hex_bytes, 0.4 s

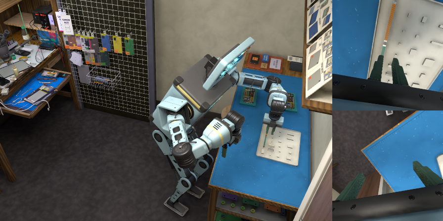R 338 1272 1188, 0 100 0, 61 0 79, 110. L 640 1399 1446, 0 100 1, 94 1 -34, 20. Base. Camera 2329, 0 65 76, 100 0 0

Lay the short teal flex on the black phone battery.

8008008008008008000005DA7859457FF7F181AD0F800800800
